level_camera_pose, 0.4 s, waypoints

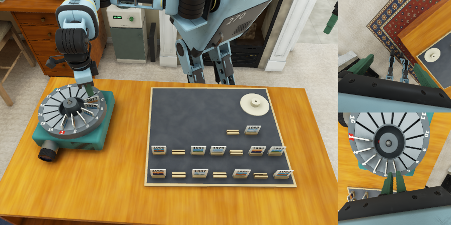R -273 654 590, -1 100 0, -31 -1 95, 10. L 605 534 802, 0 100 0, -83 0 -56, 110. Base. Camera 818, 0 80 60, 100 0 0
R432663398499600500469499595010 L651634450500600500417500444110 B500500500

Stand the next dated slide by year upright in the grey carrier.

R448659392499600501468499595015
